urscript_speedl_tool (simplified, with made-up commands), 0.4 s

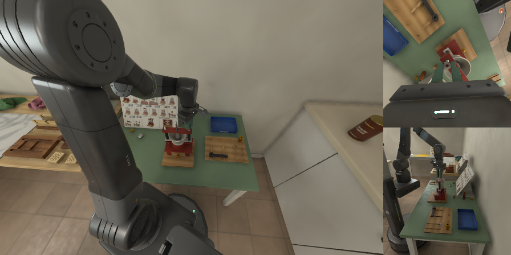R -14 510 433, 0 100 0, -56 0 -83, 19. Base. Head -61 50. Camera 776, 0 77 64, 100 0 0

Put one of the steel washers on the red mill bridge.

speedl(in_tool([-0.002, -0.002, 0.020, 0.00, 0.00, 0.00]), a=5)
rq_move(254)
set_base([0.000, 0.000, 0.000])
set_head([0.00, 0.00])
